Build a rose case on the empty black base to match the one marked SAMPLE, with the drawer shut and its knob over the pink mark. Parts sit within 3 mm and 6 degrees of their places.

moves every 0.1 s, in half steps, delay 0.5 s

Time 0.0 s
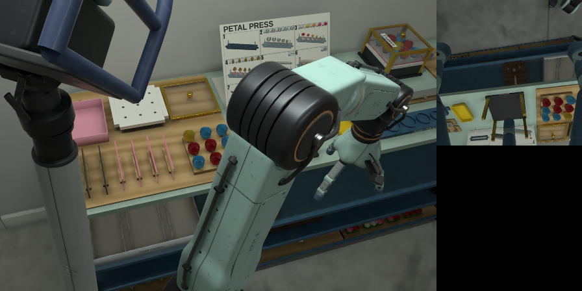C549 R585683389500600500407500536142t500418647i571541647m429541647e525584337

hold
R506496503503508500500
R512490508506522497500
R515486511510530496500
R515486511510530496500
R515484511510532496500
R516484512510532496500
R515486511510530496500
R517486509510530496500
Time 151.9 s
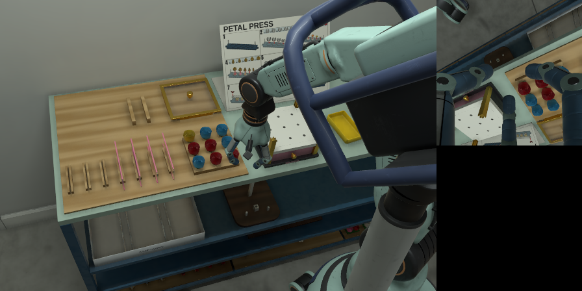C549 R533709424500600500425500567046t500469647i527515647m473515647e578588375

B529528470
B527526472
B525524474
B521522477
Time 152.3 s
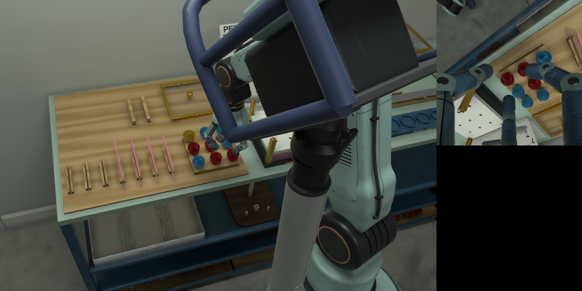C549 R520709435500600500433500575046t500469647i527515647m473515647e559588382

B519519480
B516516483
B513513486
B510511488
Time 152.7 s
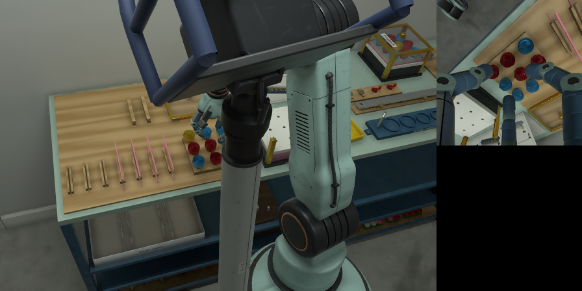C549 R511709446500600500441500580046t500469647i527515647m473515647e545588389

B507508492
B504504496
hold
hold
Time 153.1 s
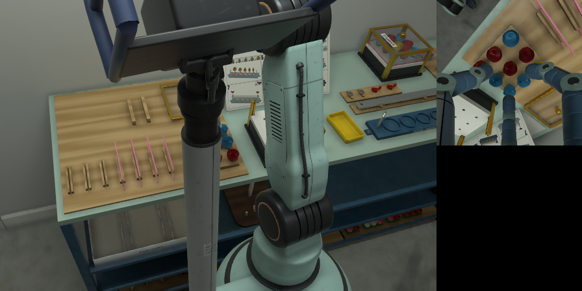C549 R506709452501600500445500584046t500469647i527515647m473515647e535588394

hold
hold
hold
hold
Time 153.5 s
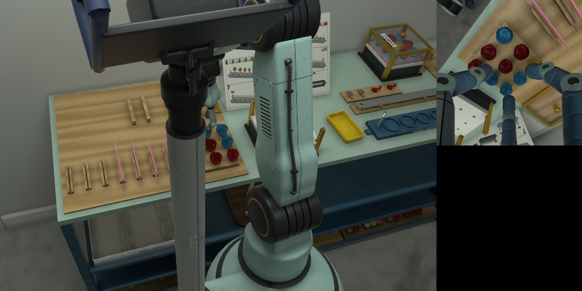C549 R504709455501600500447500585046t500469647i527515647m473515647e532588397

hold
R499506496
R498516491
R496526487
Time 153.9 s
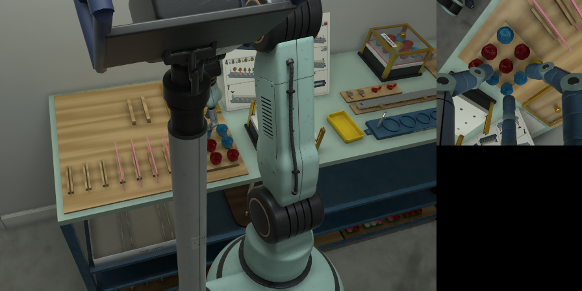C549 R504709455501600500447500585046t500469647i527515647m473515647e532588397

R496534484
R497544481
R495550480t500499500i501501500m499501500
R495554483
R496554484501498501500
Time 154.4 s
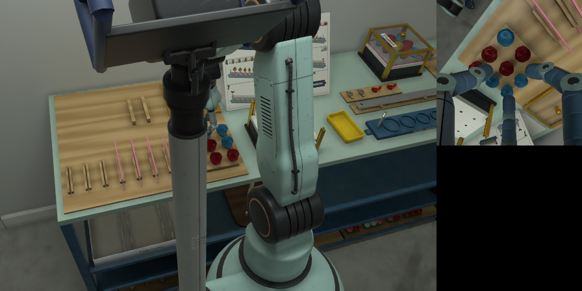C549 R504712453501600500447500585046t500469647i527515647m473515647e531588398

R498554489
R499554493
R499554496
R500554497
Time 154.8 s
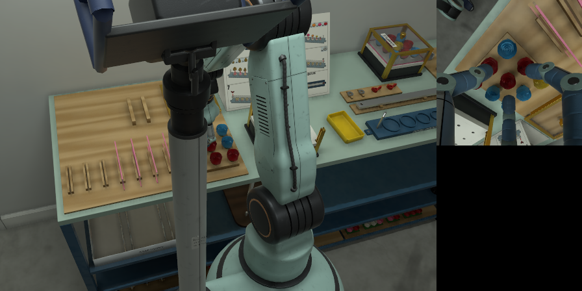C549 R503723449501600500447500585048t500468647i528516647m472516647e528591402

R501550499
R501542499
R501532499
R501522499
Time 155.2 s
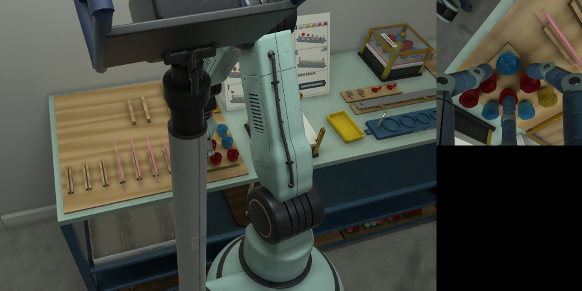C549 R503735447500600501446500584049t500468647i528516647m472516647e524596410

R501510499
R500502500
hold
hold
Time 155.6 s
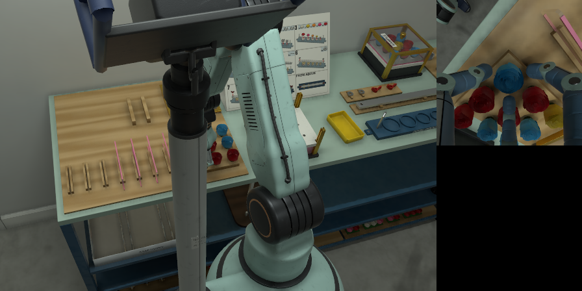C549 R503744447500600500446500584049t500468647i528516647m472516647e520602416

Rt500506500i496498500m505497500
hold
Rt500506500i496498500m505497500
Rt500506500i496498500m505497500
Rt500506500i496498500m505497500
Rt500506500i496498500m505497500
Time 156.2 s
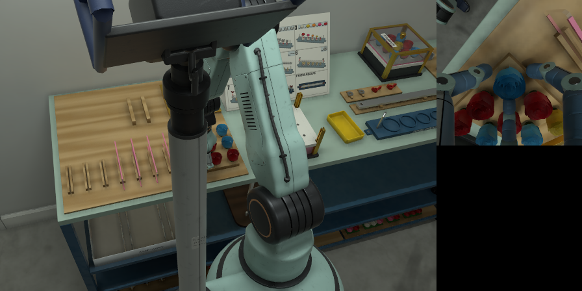C549 R503746447500600501446499584049t500468647i528516647m472516647e520603417

Rt500502499i499500499m502499499
Rt500505498i495497498m506497497
Rt500508496i491494496m510494495
Rm509494496
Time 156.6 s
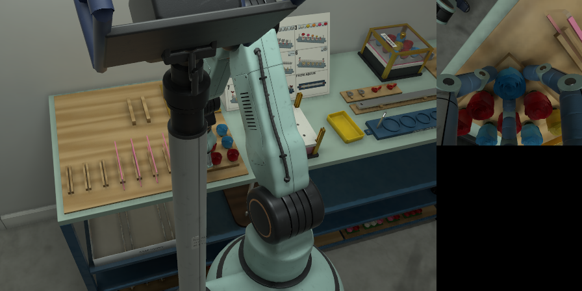C549 R503746447500600501446499584034t500476647i523513647m478512647e520603417

hold
hold
R500490500i492495497
R500482500
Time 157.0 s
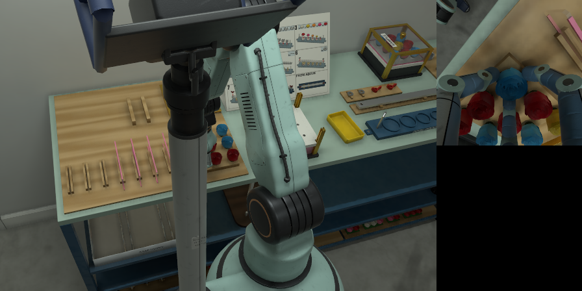C549 R503745447500600501446499584032t500478647i522513646m480512647e520603417

R500478500
R500476500
R500472503
R501466504
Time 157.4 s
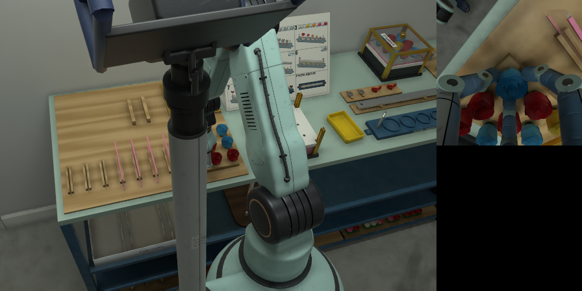C549 R503745447500600501446500584031t500479647i522512646m480512647e520602417

R504454507497500500500
R508440512
R520430519
R534428526
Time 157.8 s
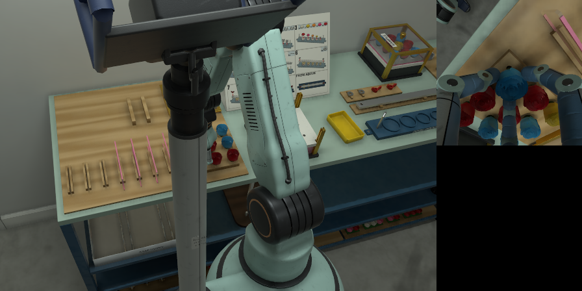C549 R503740447500600501446499584031t500479647i522513646m480512647e522599413

R553438522
R567452517
R577464516
R583470517
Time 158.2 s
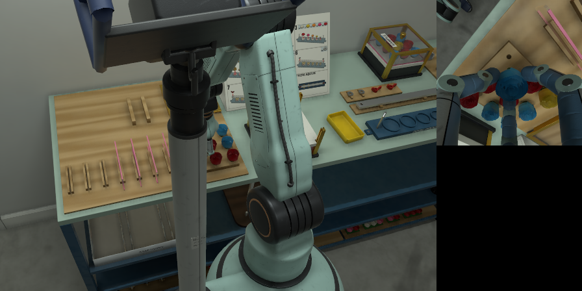C549 R504731449500600500446500584031t500479647i522513646m480512647e526594408

R586476517
R584482518
R585490519
R587496524
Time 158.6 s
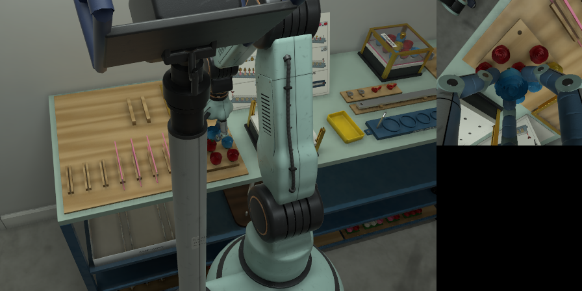C549 R517716454499600500446500584031t500479646i522513646m480512647e535588399

R588498525
R588500525
R585502525
R584502526t500506498i491496497
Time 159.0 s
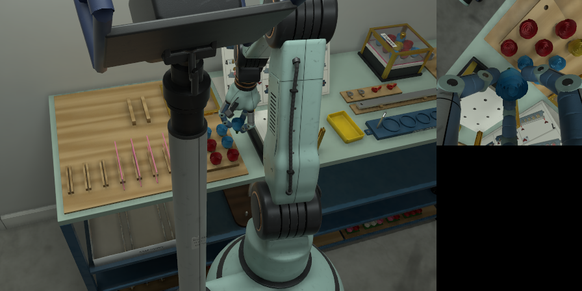C549 R535712458499600499446500584030t500479646i522513646m480512647e541587398

R584504526
R585506528
R584514526
R577524522
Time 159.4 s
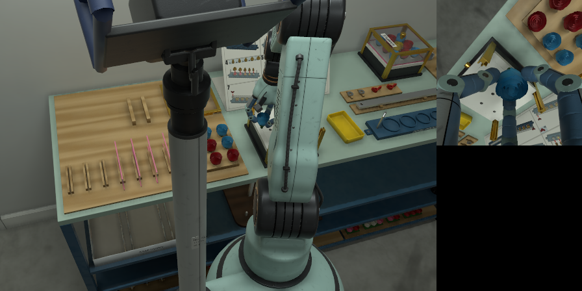C549 R552711463499600499446500584030t500479646i522513646m480512647e544588401

R566534519
R552542515
R536538510
R522528507
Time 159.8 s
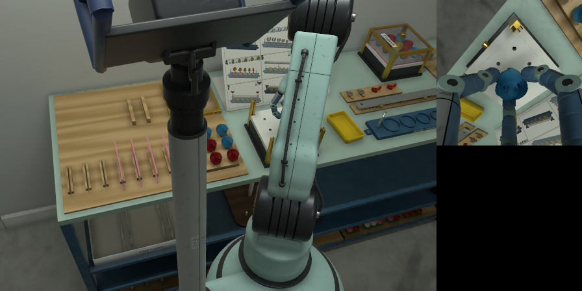C549 R570712469499600499446500584030t500478647i521513646m480511647e551592407

R510514502
R503504500
hold
hold
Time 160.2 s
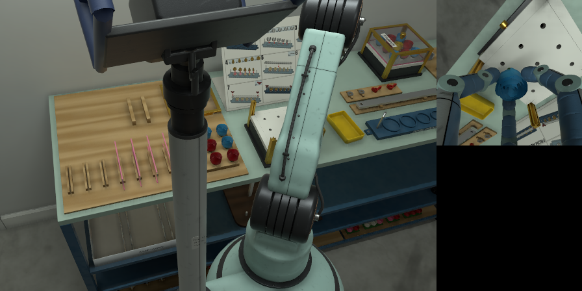C549 R586720474499600499446500584030t500478647i521513646m480511647e560599417

R500514500
R500528500t500507497i492495496
R501532499
R501528499
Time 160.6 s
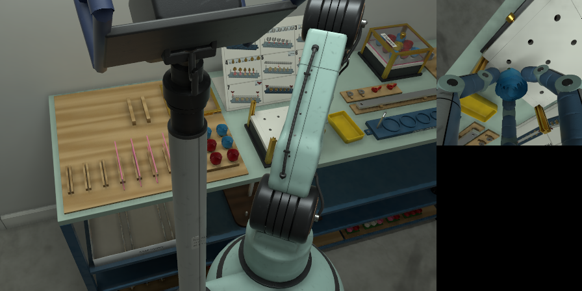C549 R588723474500600499446500584030t500478647i521513646m480511647e561600418

R501518499
hold
hold
R500500500
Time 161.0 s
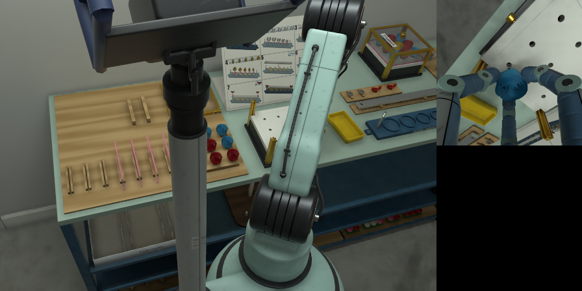C549 R588726474500600499446500584030t500478647i521513646m480511647e561601420

R500504503
R500510503
R500512503
R500512500
R500512500
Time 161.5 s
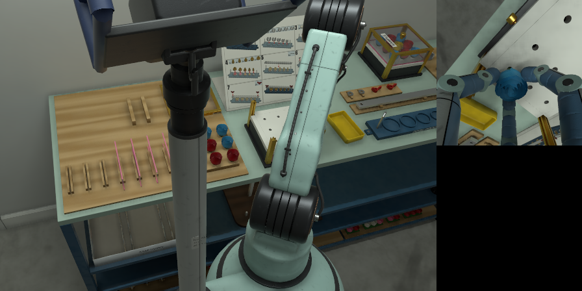C549 R588730474500600499446500584030t500479647i521513646m480511647e562603421

R500512500
R500510500503500500500i493495497m509496496
R500508500
R500506500
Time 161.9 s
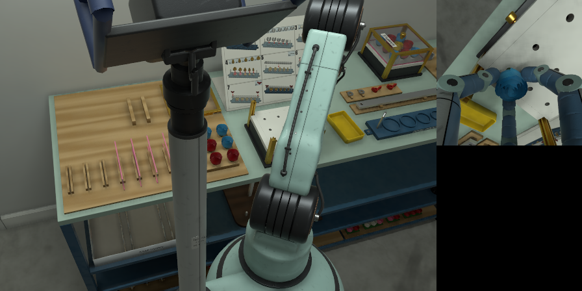C549 R588732474500600500446500584030t500479647i521513646m480511647e563604423

R500500500
hold
hold
hold
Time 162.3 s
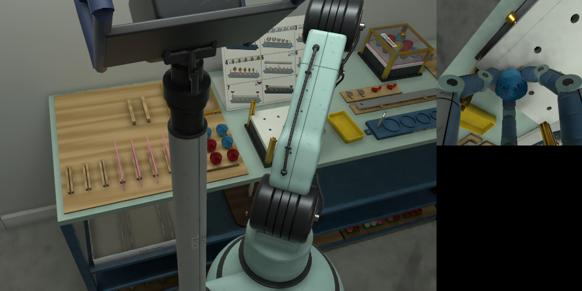C549 R588734474500600501446499584030t500478647i522512646m480511646e563605424

hold
hold
Rt500504499i495497499m504497499
Rt500501500i499500500m501499500
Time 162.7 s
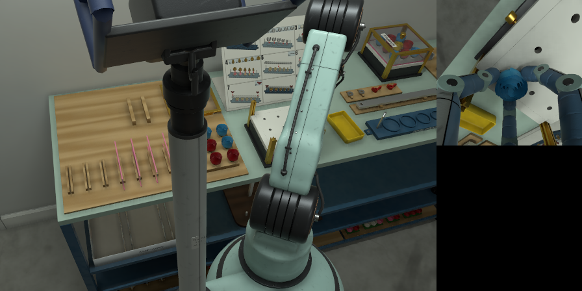C549 R588734474500600501446499584030t500478646i522512646m481512646e563605424

Rt500498500i501501500m499501500
Rt500496500i503502500m497502500
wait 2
Rt500498500i499500500
Rm499500500
Ri499500500
hold
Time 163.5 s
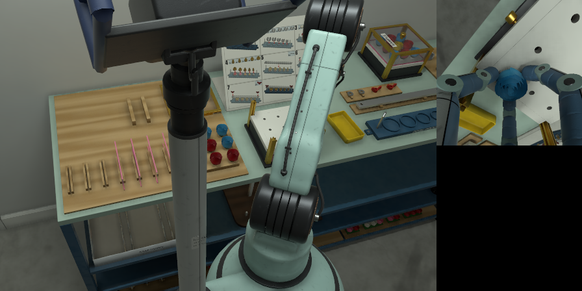C549 R588734474500600501446499584036t500475647i524513646m478513646e563605424

R500494500t500506499i493496500m504497500
R500482500i492495500
R500472500t500498500i501501500m499501500
R500470500i504502500m497502500
R500466500t500494500i506503499m496503499
R500454500t500497500i504502500m497502500
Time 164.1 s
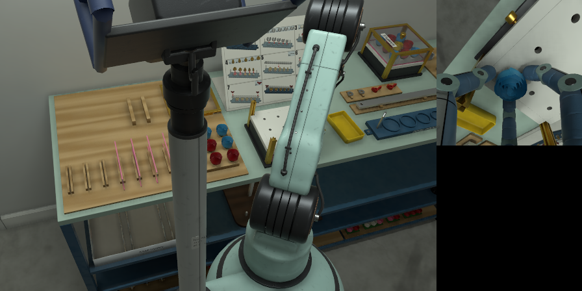C549 R588734474500600501446499584039t500473647i524514646m477513647e563605424

R500448500t500497500i503502500m497502500
R500446500
R500454500t500499500
R500476500
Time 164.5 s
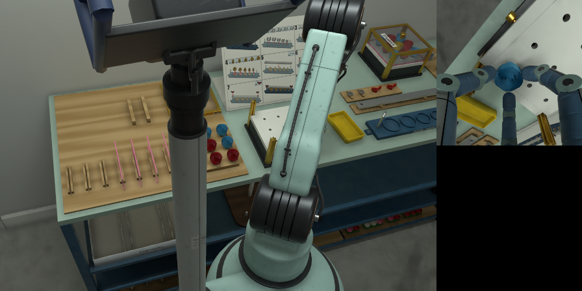C549 R588728474500600501446499584038t500472647i523513647m476513647e562602421

hold
hold
hold
hold
